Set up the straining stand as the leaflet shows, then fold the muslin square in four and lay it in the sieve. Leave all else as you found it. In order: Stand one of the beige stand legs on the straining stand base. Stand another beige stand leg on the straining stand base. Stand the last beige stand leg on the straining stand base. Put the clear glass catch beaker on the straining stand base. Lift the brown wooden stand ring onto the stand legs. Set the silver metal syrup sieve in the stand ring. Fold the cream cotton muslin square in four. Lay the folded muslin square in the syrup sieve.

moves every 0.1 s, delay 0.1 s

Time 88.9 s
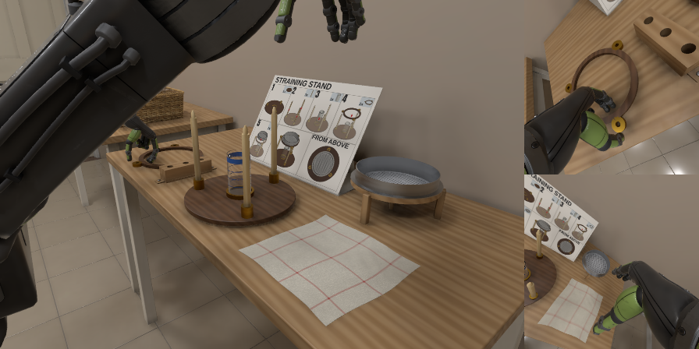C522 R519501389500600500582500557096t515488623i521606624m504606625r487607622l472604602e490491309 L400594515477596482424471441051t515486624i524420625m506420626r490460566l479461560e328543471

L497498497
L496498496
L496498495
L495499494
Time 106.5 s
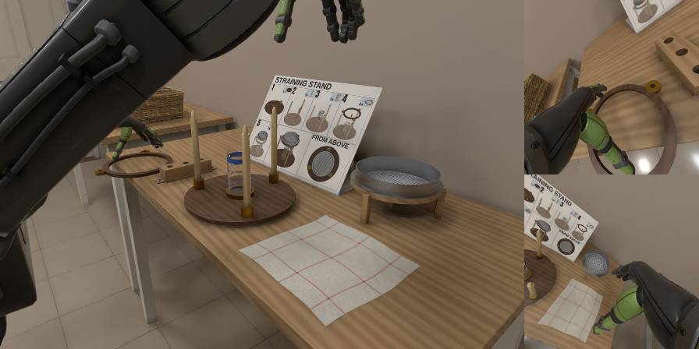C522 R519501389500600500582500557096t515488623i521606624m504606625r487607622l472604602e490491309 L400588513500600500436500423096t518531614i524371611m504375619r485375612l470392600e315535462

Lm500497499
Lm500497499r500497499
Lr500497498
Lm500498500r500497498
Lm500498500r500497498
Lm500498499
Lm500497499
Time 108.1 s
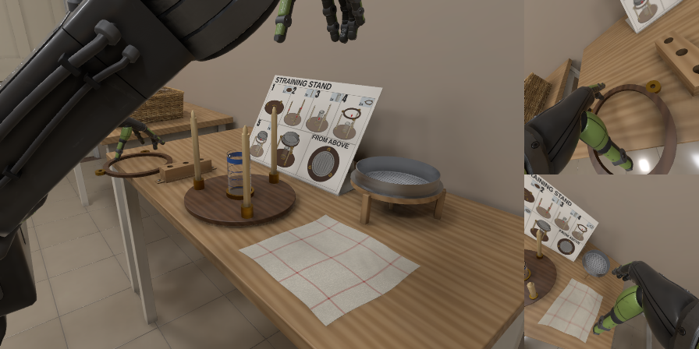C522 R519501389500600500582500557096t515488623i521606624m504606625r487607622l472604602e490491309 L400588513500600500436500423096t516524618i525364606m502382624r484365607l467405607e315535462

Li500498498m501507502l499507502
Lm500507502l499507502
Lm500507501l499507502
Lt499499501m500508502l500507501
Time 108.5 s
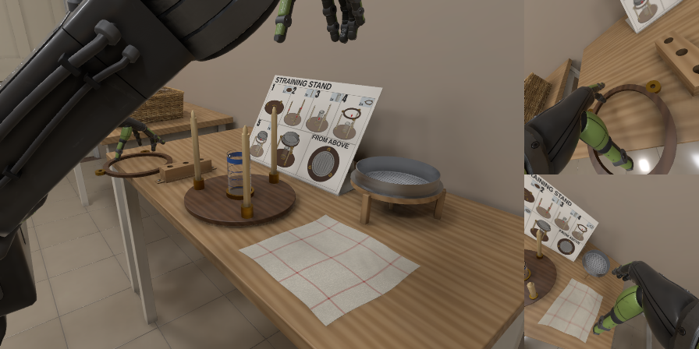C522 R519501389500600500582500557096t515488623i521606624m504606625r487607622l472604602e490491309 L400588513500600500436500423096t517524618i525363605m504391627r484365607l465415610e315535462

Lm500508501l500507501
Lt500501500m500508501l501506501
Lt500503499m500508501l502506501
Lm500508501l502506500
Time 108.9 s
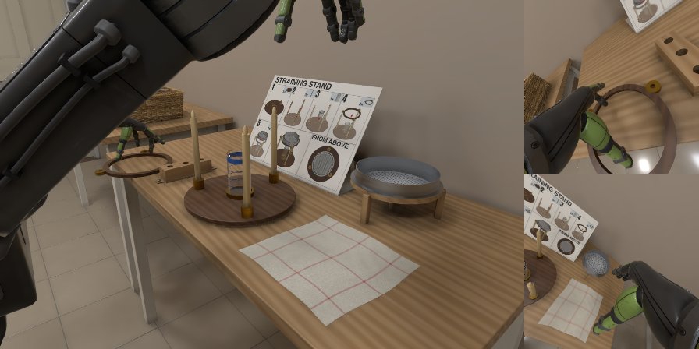C522 R519501389500600500582500557096t515488623i521606624m504606625r487607622l472604602e490491309 L400588513500600500436500423096t516521619i525363605m504400628r484365607l465422612e315535462

Lt499504498m500507500l502506500
Lt499504498m500507500l502506500
Lm500507500l502506500
Lm500507500l503506500
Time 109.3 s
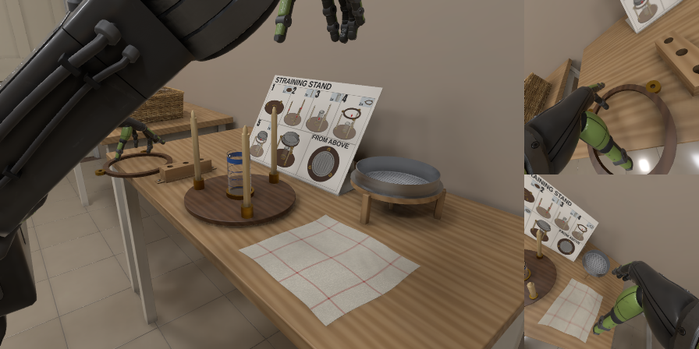C522 R519501389500600500582500557096t515488623i521606624m504606625r487607622l472604602e490491309 L400588513500600500436500423096t516524618i525363605m504410629r484365607l468430612e315535462

Lm500507499l503506499
Lm500507499l503506499
Lm500507499l502506499
Lm500507499l502506499
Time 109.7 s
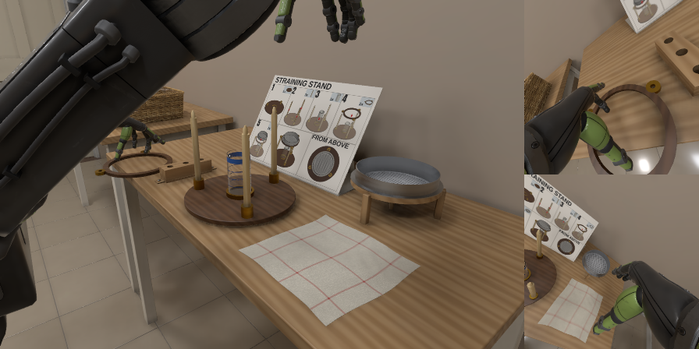C522 R519501389500600500582500557096t515488623i521606624m504606625r487607622l472604602e490491309 L400588513500600500436500423096t516524618i525363605m504420628r484365607l472439611e315535462

Lm501507499l502506499
Lm501507498l503505498
Lm500507498l503505498
Lm500507498l502505498
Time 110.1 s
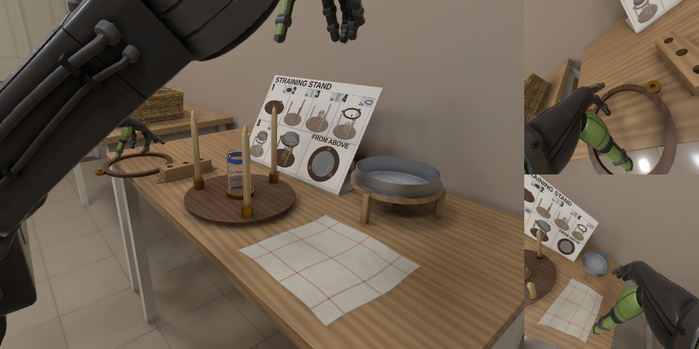C522 R519501389500600500582500557096t515488623i521606624m504606625r487607622l472604602e490491309 L400588513500600500436500423096t516524618i525363605m505430626r484365607l475447609e315535462

Lm500507498l502505498
Lm500507498l502505498
Lm500507497l502505497
Lm500506497l502505497
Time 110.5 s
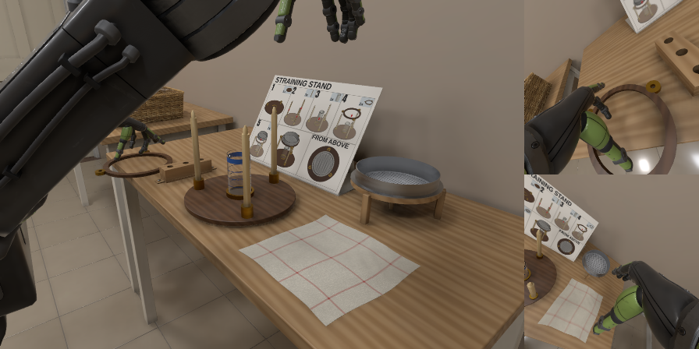C522 R519501389500600500582500557096t515488623i521606624m504606625r487607622l472604602e490491309 L400588513500600500436500423096t515525618i525363605m505439623r484365607l478453606e315535462

Lm500506497l502505497
Lm500506497l502505497
Lm500506497l502505497
Lm500506496l502505497
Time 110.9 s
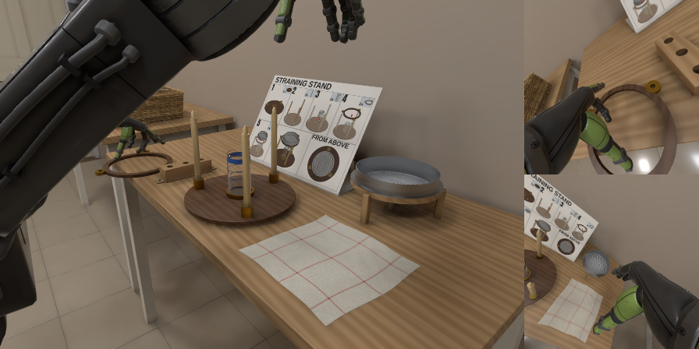C522 R519501389500600500582500557096t515488623i521606624m504606625r487607622l472604602e490491309 L400588513500600500436500423096t516524618i525363605m505446620r484365607l480459603e315535462

Lm500506496l502504497
Lm500506496l502504496
Lm500505496l502504497
Lm501505496l501503497
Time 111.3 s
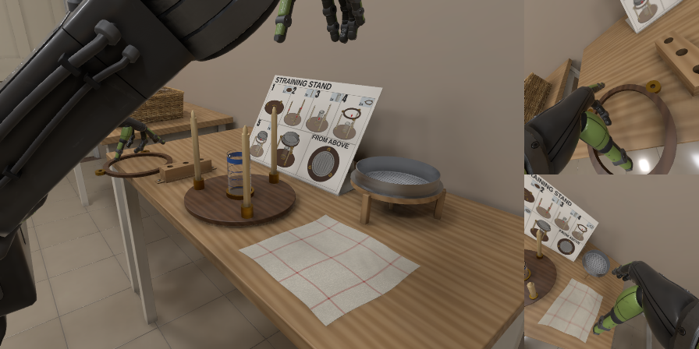C522 R519501389500600500582500557096t515488623i521606624m504606625r487607622l472604602e490491309 L400588513500600500436500423096t515524618i525363605m504455614r484365607l483466598e315535462

Lm501505496
Lm501505496
Lm501505496l500501498
Lm500505495
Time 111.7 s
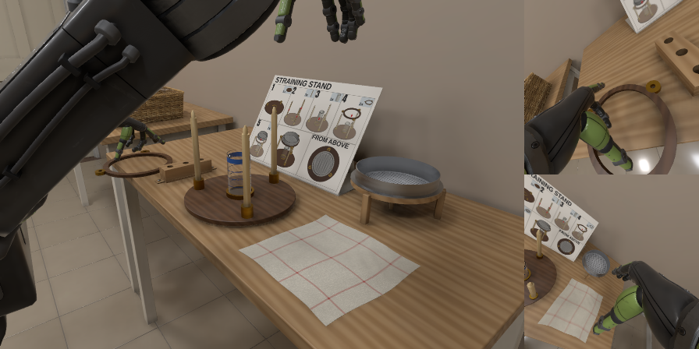C522 R519501389500600500582500557096t515488623i521606624m504606625r487607622l472604602e490491309 L400588513500600500436500423096t515524618i525363605m506461609r484365607l483468595e315535462

Lm500504495l501501498
Lm500504495l501501498
Lm500504495
Lm499504495l500501498
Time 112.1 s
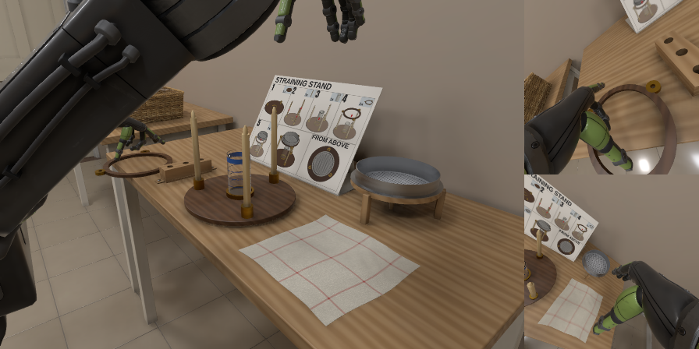C522 R519501389500600500582500557096t515488623i521606624m504606625r487607622l472604602e490491309 L400588513500600500436500423094t515524618i525363605m506467603r484365607l484470593e315535462

Lm499504495
Lm500504495l500501498
Lm500503495
Lm500503495l500500498
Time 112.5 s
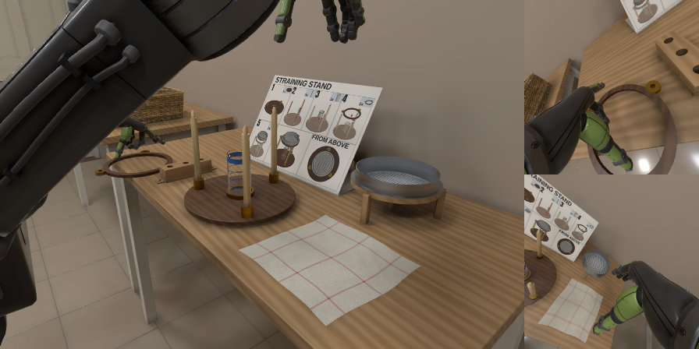C522 R519501389500600500582500557096t515488623i521606624m504606625r487607622l472604602e490491309 L400588513500600500436500423092t515524618i525363605m505472596r484365607l484471590e315535462

Lm500502496l500500498
L500500499m500501497
L499502498500500501500m500500497l501501498
L499506498l501501498
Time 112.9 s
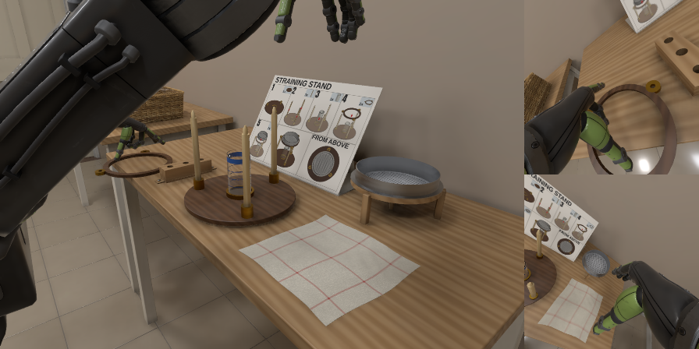C522 R519501389500600500582500557096t515488623i521606624m504606625r487607622l472604602e490491309 L400589513500600500436500423091t515525618i525363605m505474591r484365607l484471588e315535462

L499508498499500502500m500500498l500501498
L498509497499500502500m500500498l500500498
L498510497499500502500m500500498l500500498
L498509497500500502500m500500498l500500498
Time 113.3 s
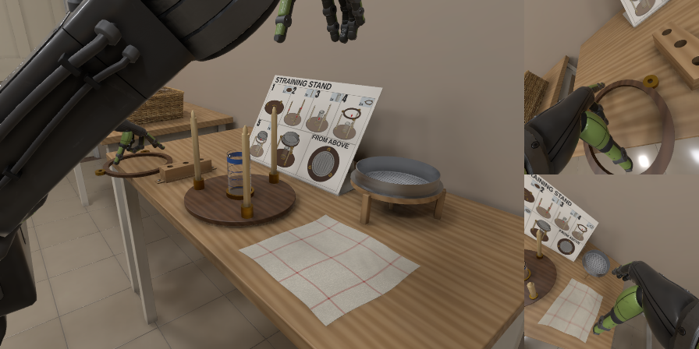C522 R519501389500600500582500557096t515488623i521606624m504606625r487607622l472604602e490491309 L399593513497600499436497423091t515525618i525363605m505474588r484365607l484472585e316536462

L499506498m500499498l500501498
L499503498500500501500l500501498
Lm500499498l500500498
L500499499m500500498
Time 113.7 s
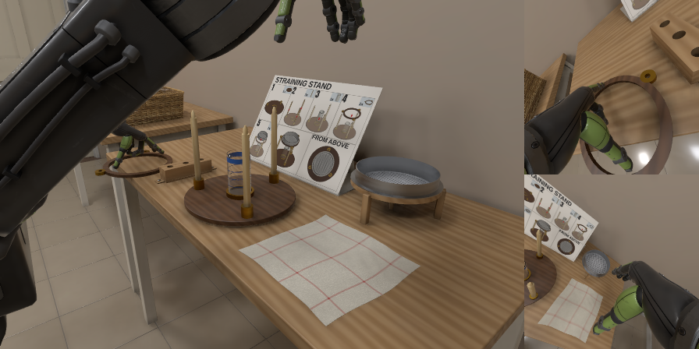C522 R519501389500600500582500557096t515488623i521606624m504606625r487607622l472604602e490491309 L398596512495600499436496423092t515525618i525363605m505473585r484365607l484473583e316536463

Lm500500498l500500498
Lm500500498l500500498
Lm500499498l500500498
Lm500499498l500500498
Lm500499498l500500498
Lm500499498l500500498
Lm500499498l500500498
Lm500499498l500500498
L500499499m500499498l500500498
L501501499m500499498l500500498
L501503499m500499498l500500498
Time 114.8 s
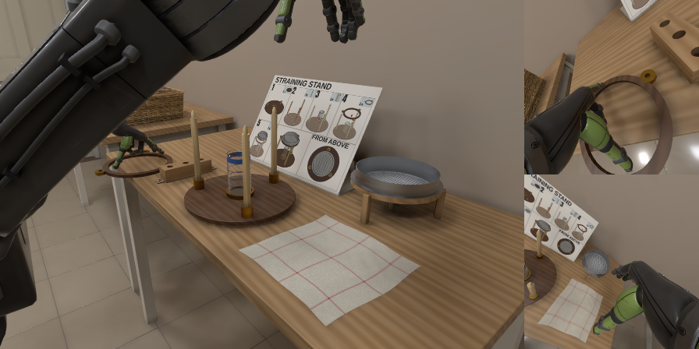C522 R519501389500600500582500557096t515488623i521606624m504606625r487607622l472604602e490491309 L398596512495600499436496423093t515525618i525363605m505471578r484365607l484473576e316536463

L501503500m500499498l500500498
L500503500m500499498l500500498
L500502499m500499498
L500502499m500499498l500500498
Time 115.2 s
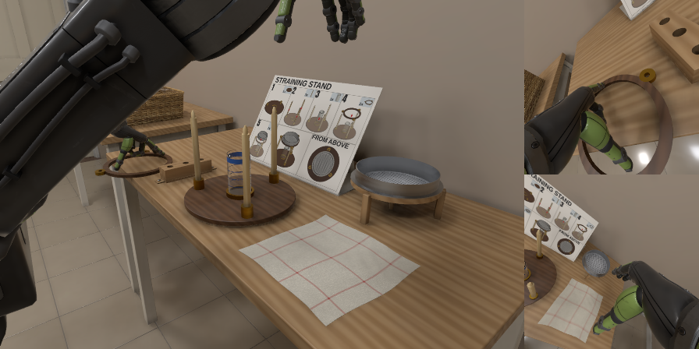C522 R519501389500600500582500557096t515488623i521606624m504606625r487607622l472604602e490491309 L399597512495600499436496423094t515525618i525363605m505469575r484365607l484473573e316536463

L500502499m500499498
L500502499m500499498l500499499
L500502499m500499498l500499499
Lm500499498r500500501l500499499
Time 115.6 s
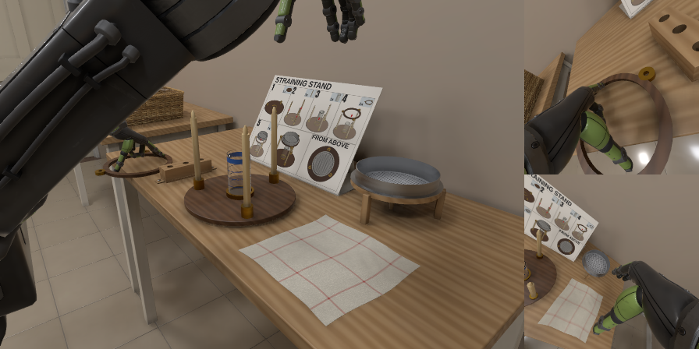C522 R519501389500600500582500557096t515488623i521606624m504606625r487607622l472604602e490491309 L399598512495600499436496423094t515525618i525363605m505468573r484365607l484473571e316536463

L499502499m500499498r499502502l500500498
Ll500500498
L500499499m500499499r499504503
Lm500499499l500499499
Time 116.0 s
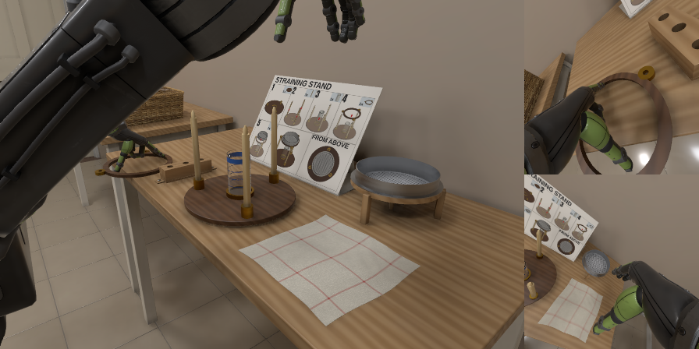C522 R519501389500600500582500557096t515488623i521606624m504606625r487607622l472604602e490491309 L398599512495600499436497423095t515525618i525363605m505466570r484364606l484472569e316536463

Lm500499499l500499499
Lm500499499l500499499
Lm500499499l499500498
Lm500499499r499503503l499500498
Lm500499499
L499499499m500499499l500499499
L499499498m500499499l500499499
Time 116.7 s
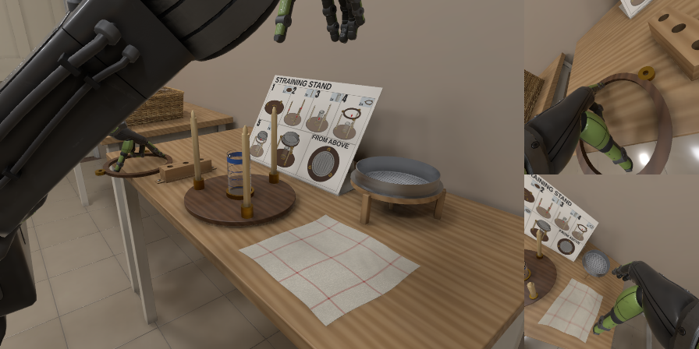C522 R519501389500600500582500557096t515488623i521606624m504606625r487607622l472604602e490491309 L399599512495600499436497423096t515525618i525363605m505464568r484365607l483471566e316536463

L499499497m500498499l500499499
L499499497l500499498
L499500498m500499499r500503503
L500500499m500499498l500499498
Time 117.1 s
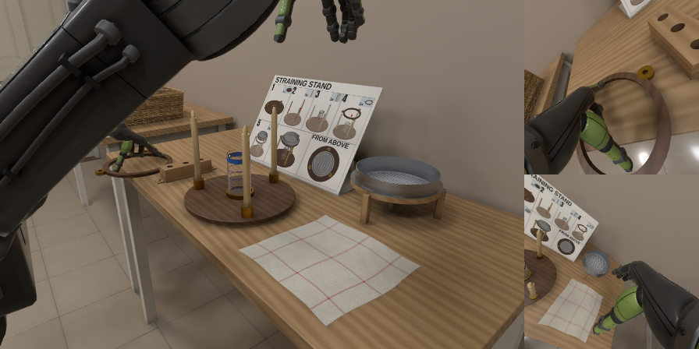C522 R519501389500600500582500557096t515488623i521606624m504606625r487607622l472604602e490491309 L398599512495600499436496423096t515525618i525363605m505462566r483367609l483469564e316536463

L501500499
L501500499m500498499l499499499
L500500499m500498499l499499499
L500501499l499499498
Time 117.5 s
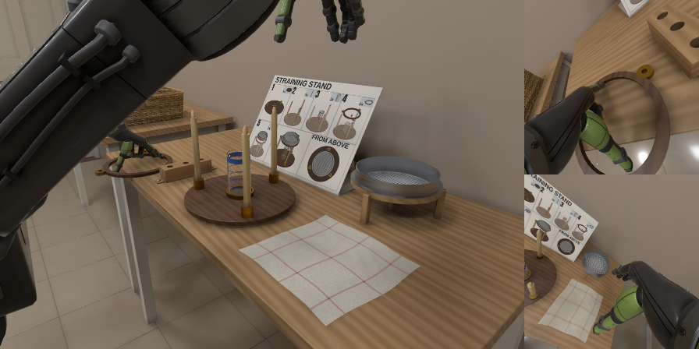C522 R519501389500600500582500557096t515488623i521606624m504606625r487607622l472604602e490491309 L398600512495600499436496423096t515525618i525363605m505461564r483368610l482468562e316536463

hold
L500501499l500499498
hold
L500501499l500499499
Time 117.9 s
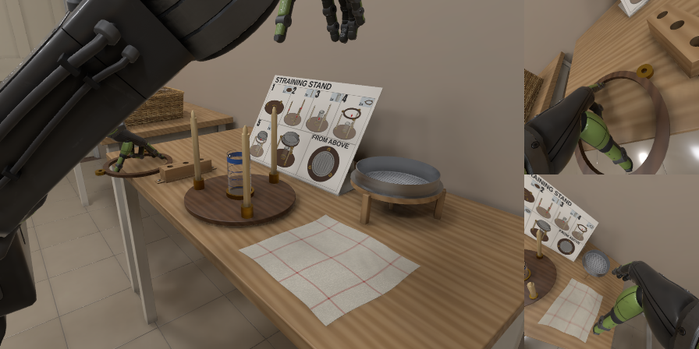C522 R519501389500600500582500557096t515488623i521606624m504606625r487607622l472604602e490491309 L398600512495600499436496423096t515525618i525363605m505459564r483367610l481467560e316536463

Ll499499499
L500502499l499499499
Ll499499499
L500499499500500500500l500499499
